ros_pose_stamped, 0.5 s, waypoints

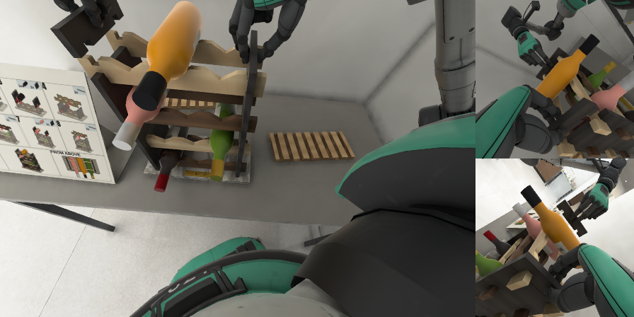R 388 -205 354, 31 2 -95, 46 87 17, 8, tips 16 35 124, 24 58 126, 7 58 125, -11 43 56, -22 42 51. L 513 15 389, 17 -21 -96, 49 87 -11, 8, tips 15 -35 125, 24 -57 126, 7 -58 125, -10 -42 56, -22 -42 51. Base. Head -27 50. Camera 130 -35 500, 45 -29 -84, -45 -89 7
right_pose: {position: {x: 0.3876, y: -0.2051, z: 0.3538}, orientation: {x: 0.247, y: 0.956, z: 0.050, w: 0.150}}
right_gripper: {position: 0.0080}
right_thumb: {thumb_x: 0.0157, thumb_y: 0.0350, thumb_z: 0.1243}
right_index: {index_x: 0.0243, index_y: 0.0576, index_z: 0.1257}
right_middle: {middle_x: 0.0065, middle_y: 0.0584, middle_z: 0.1249}
right_ring: {ring_x: -0.0106, ring_y: 0.0433, ring_z: 0.0557}
right_little: {little_x: -0.0222, little_y: 0.0419, little_z: 0.0509}
left_pose: {position: {x: 0.5129, y: 0.0149, z: 0.3885}, orientation: {x: 0.244, y: 0.960, z: -0.083, w: 0.107}}
left_gripper: {position: 0.0077}
left_thumb: {thumb_x: 0.0155, thumb_y: -0.0347, thumb_z: 0.1245}
left_index: {index_x: 0.0241, index_y: -0.0569, index_z: 0.1262}
left_middle: {middle_x: 0.0066, middle_y: -0.0580, middle_z: 0.1254}
left_ring: {ring_x: -0.0102, ring_y: -0.0423, ring_z: 0.0557}
left_little: {little_x: -0.0220, little_y: -0.0419, little_z: 0.0508}
base: {forward: 0.0000, left: 0.0000, turn_left: 0.000}
head: {pan: -0.470, tilt: 0.873}

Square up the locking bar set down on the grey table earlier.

right_pose: {position: {x: 0.3875, y: -0.2053, z: 0.3536}, orientation: {x: 0.247, y: 0.956, z: 0.051, w: 0.150}}
right_gripper: {position: 0.0000}
right_thumb: {thumb_x: 0.0173, thumb_y: 0.0449, thumb_z: 0.1213}
right_index: {index_x: 0.0229, index_y: 0.0507, index_z: 0.1235}
right_middle: {middle_x: 0.0060, middle_y: 0.0544, middle_z: 0.1231}
right_ring: {ring_x: -0.0108, ring_y: 0.0437, ring_z: 0.0554}
right_little: {little_x: -0.0217, little_y: 0.0419, little_z: 0.0509}
left_pose: {position: {x: 0.5126, y: 0.0138, z: 0.3931}, orientation: {x: 0.255, y: 0.958, z: 0.002, w: 0.135}}
left_gripper: {position: 0.0000}
left_thumb: {thumb_x: 0.0162, thumb_y: -0.0452, thumb_z: 0.1215}
left_index: {index_x: 0.0229, index_y: -0.0510, index_z: 0.1243}
left_middle: {middle_x: 0.0062, middle_y: -0.0534, middle_z: 0.1234}
left_ring: {ring_x: -0.0103, ring_y: -0.0424, ring_z: 0.0556}
left_little: {little_x: -0.0216, little_y: -0.0419, little_z: 0.0507}
head: {pan: -0.468, tilt: 0.872}
